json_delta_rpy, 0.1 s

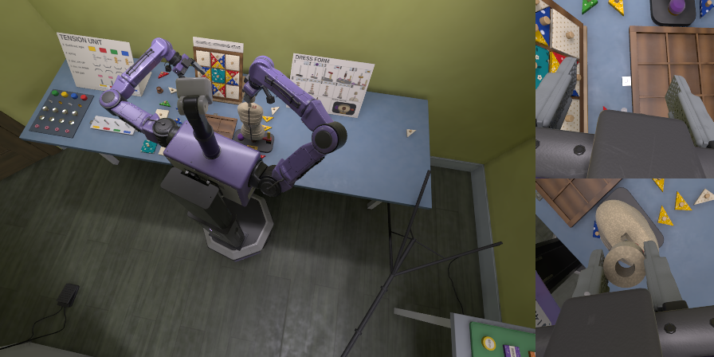R 357 -2 406, 8 32 -94, 97 -25 0, 37. L 442 350 248, 7 -70 -71, -100 -9 0, 89. Base. Camera -265 -390 1331, 32 16 -93, 44 -90 -1

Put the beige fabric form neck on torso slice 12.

{"right": {"position": {"x": -0.1, "y": 0.7, "z": 0.0}, "grip": 0.00}}
